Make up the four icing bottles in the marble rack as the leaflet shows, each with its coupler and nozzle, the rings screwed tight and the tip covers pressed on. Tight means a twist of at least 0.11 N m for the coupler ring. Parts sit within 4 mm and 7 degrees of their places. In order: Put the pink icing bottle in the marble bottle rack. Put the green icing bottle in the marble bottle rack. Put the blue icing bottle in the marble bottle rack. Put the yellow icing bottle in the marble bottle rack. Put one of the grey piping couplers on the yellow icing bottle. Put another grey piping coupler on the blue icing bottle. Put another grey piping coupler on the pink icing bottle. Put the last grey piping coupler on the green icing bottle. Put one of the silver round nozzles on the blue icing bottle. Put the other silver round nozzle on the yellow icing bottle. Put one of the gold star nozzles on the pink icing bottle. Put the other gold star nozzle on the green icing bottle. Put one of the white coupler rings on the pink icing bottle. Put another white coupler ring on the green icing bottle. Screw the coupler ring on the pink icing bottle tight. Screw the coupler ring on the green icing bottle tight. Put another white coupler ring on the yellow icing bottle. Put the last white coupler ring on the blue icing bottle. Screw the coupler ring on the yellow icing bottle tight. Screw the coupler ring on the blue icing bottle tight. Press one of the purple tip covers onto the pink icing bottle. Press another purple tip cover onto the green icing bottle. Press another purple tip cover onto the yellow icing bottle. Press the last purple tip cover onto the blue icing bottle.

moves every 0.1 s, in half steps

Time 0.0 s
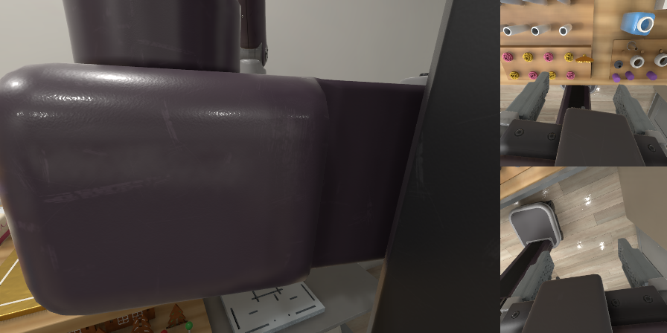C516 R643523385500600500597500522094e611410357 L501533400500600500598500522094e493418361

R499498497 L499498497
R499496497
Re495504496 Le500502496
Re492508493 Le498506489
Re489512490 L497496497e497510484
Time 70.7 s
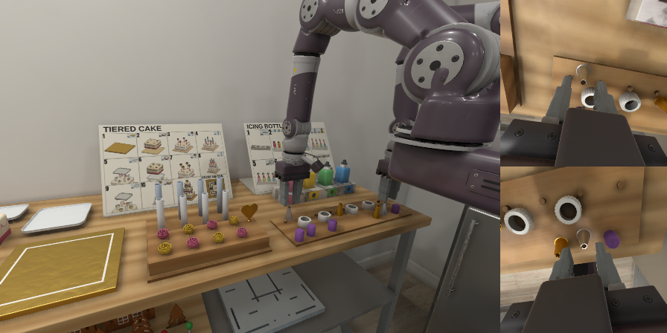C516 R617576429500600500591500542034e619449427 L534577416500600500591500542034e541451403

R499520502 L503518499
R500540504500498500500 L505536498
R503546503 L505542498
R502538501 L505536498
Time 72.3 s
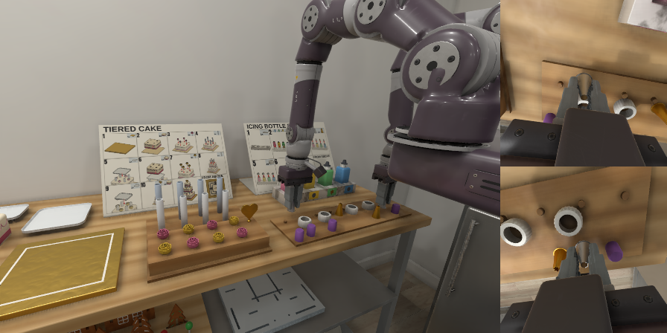C516 R615580433500600500590500543018e619453430 L537580420499600500591501542018e545454406

R483444581 L537446572
R478446588 L538446576
R475446591 L540446577
R472446586 L539448572
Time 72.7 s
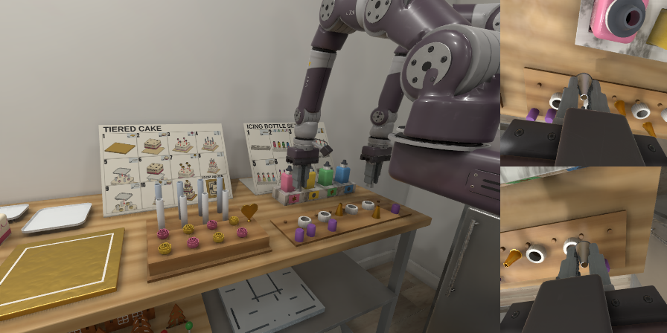C516 R611570449500600499590500543018e625445432 L544570434499600499591501542018e555448408

R472446586 L539448572
R473450584 L537448573
R473446584 L536446575
R476444583 L537446573
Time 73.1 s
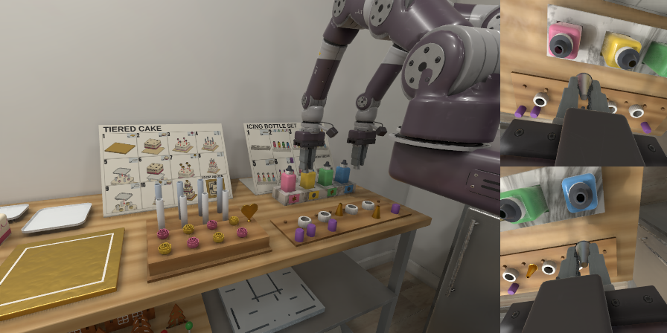C516 R605557470500600499591500543018e627443435 L553557452499600499591501542018e562445409

R478450575 L536450564
R481464563 L529458554
R487486542 L520480537
R490506520 L511504521
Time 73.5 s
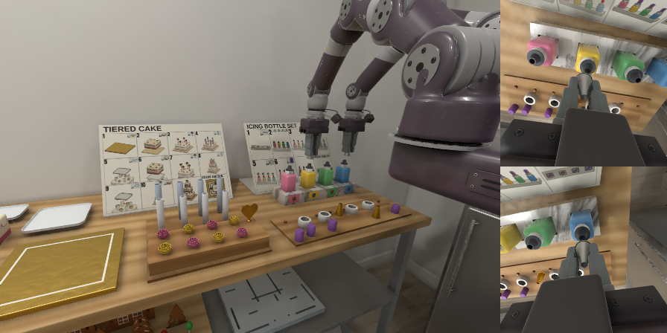C516 R601550484500600499591500542018e627446439 L559549464500600499591501542018e567446412

R496510505 L505510508
R498502499
hold
hold
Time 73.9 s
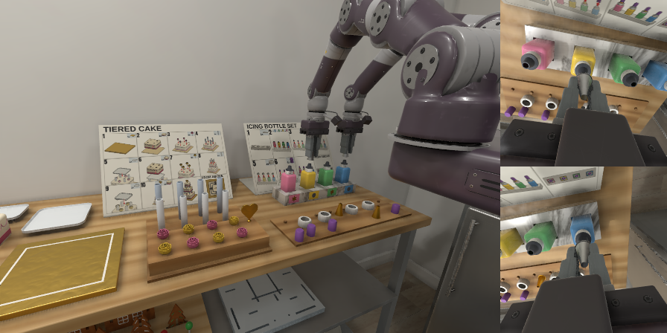C516 R600551485500600500591500543018e627447440 L560551465500600500591500542018e567448413

hold
hold
R500514500 L500514500
R500530500 L498528499
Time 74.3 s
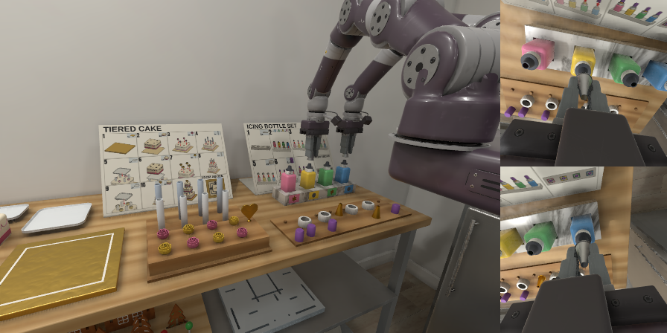C516 R600552485500600500591500543018e627448440 L560552465500600500591500542018e567449413

R500534500 L498534499
R500526500 L498526499
R501518498 L501518498
R501514496 L501512498502500501500
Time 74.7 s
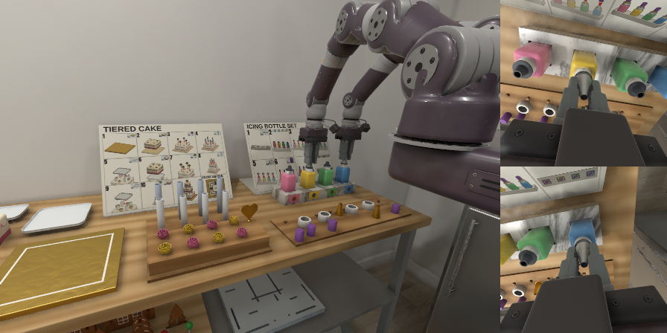C516 R600558485500600500591500543018e626452442 L559558465500600499591500542018e566453415

L501506496
hold
R501508498
hold
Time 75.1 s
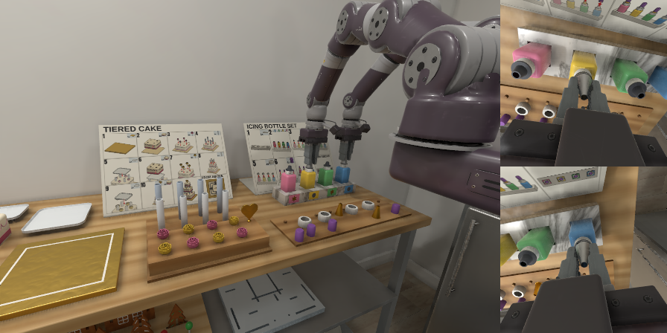C516 R600558485500600500591500543018e626452442 L560558465500600501591500542018e566453415

hold
L501504498498500499516
L501502498
L501500496
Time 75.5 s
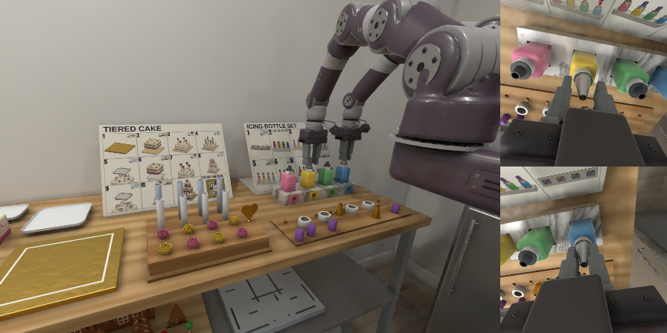C516 R600558485500600500591500543018e626453442 L560559465500600500591500542034e566454415

L504496495
L510502478
L520510458
L529516438
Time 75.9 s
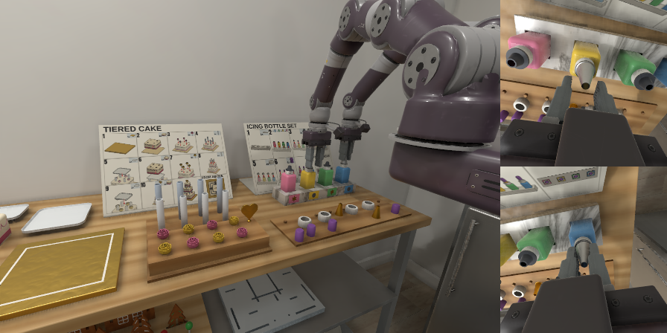C516 R600558485500600500591500543018e626452442 L562560459500600500591500542034e567451414

L537520424
L540522415
L541524413500500500500
L541522413
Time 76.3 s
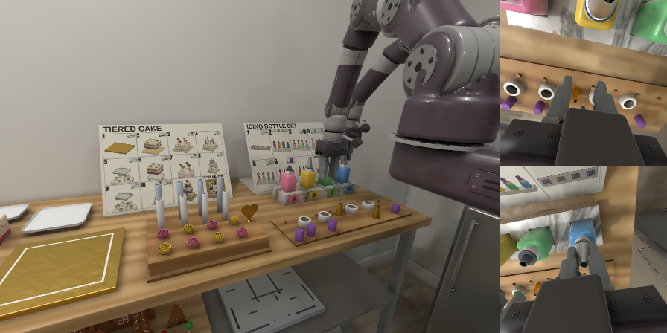C516 R600558485500600500591500543018e626453442 L571566442500600501591500542034e572446410

L540522415
L536530421
L530538432
L518538458
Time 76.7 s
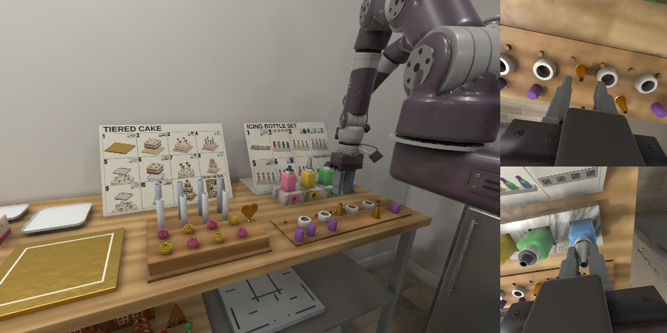C516 R600558485500600500591500543018e626453442 L578572426500600500591500542034e577447409

L509534482
L503520497
hold
hold
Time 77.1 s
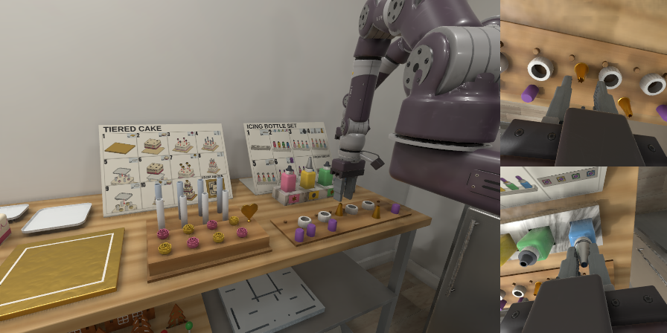C516 R600558485500600500591500543018e626453442 L578576426500600500591500542034e578451411

hold
R501506496500500500516 L499520497
L499540497
R501504498 L499546497
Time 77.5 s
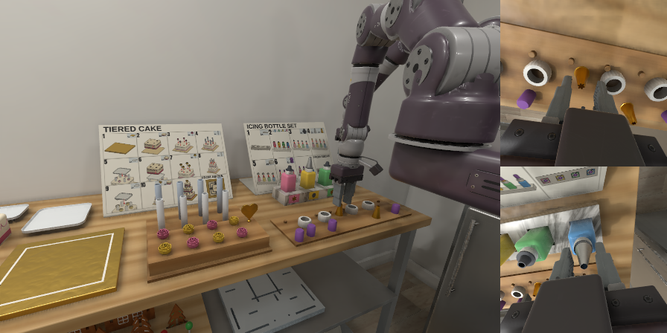C516 R600559485501600500591500543034e625453442 L578582426500600500591500542034e578454413

R500492500 L499538497
R501476496 L501524496
R500460494 L502510494502500501466
R502450490 L501504496
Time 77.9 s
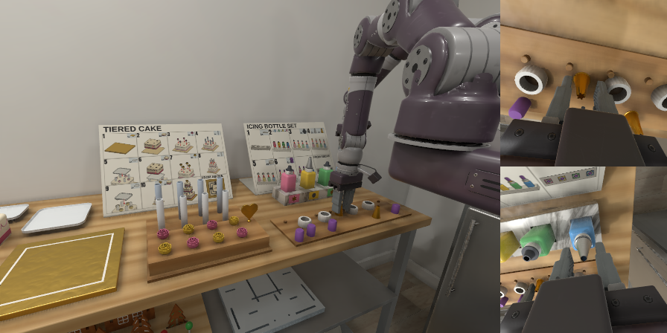C516 R600554485500600500591500543034e626450441 L578586425500600500591500542021e578460414

R502450484 L501502498
R504468472 L501502498
R506490460
R509510446
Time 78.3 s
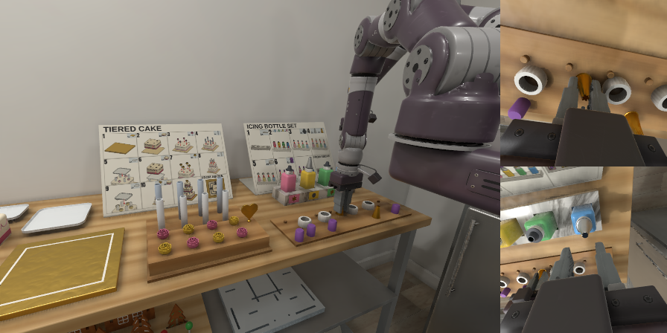C516 R601549478500600500591500542034e627443436 L578587425500600500591500542018e578460414

R509522435 L500498500
R509532424 L494480504
R510538422 L482460513
R510540421 L461446526
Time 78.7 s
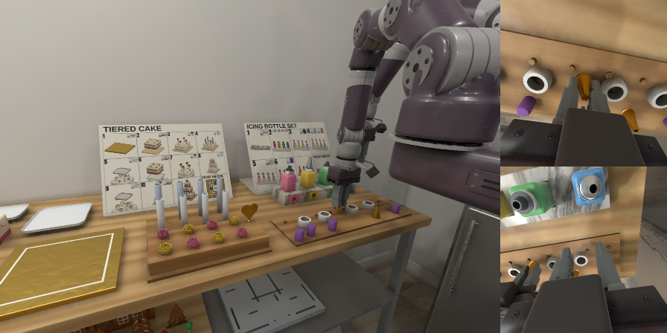C516 R603556463500600500591500542034e626441432 L576581428500600501591500542018e577457413

R510536422 L443440539
R507534424 L430438551
R504534425 L425436558
R504534425 L427434558
